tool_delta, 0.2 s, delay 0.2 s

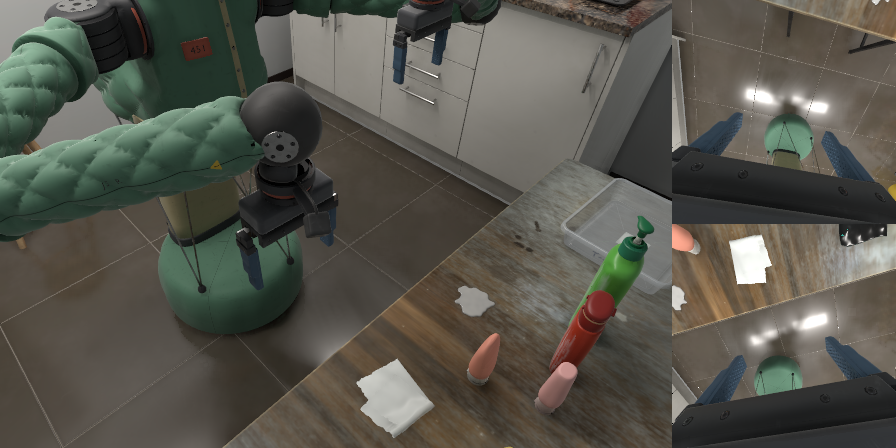R -59 478 436, 0 100 1, -76 0 -65, 110. L 166 427 902, 0 100 0, -72 0 -69, 110. Camera 1461, 0 69 72, 100 0 0

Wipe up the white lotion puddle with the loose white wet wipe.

R566482533500501503500 L500500500
